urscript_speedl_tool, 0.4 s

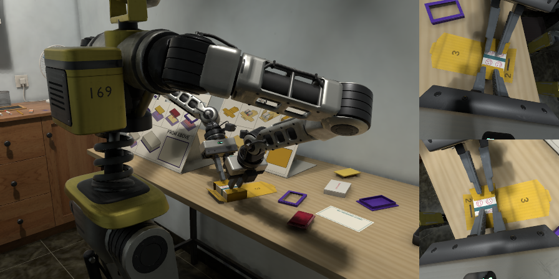R 74 418 1000, -24 80 56, 92 0 40, 16. L 49 418 1058, 24 80 -55, -92 0 -40, 16. Base. Camera 461, 0 27 96, 100 1 0

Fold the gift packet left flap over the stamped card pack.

speedl(in_tool([-0.029, -0.006, -0.038, 0.00, 0.00, 0.00]), a=5) # right
rq_move(218) # right
speedl(in_tool([0.000, 0.000, 0.000, 0.00, 0.00, 0.00]), a=5) # left
rq_move(217) # left
set_base([0.000, 0.000, 0.000])
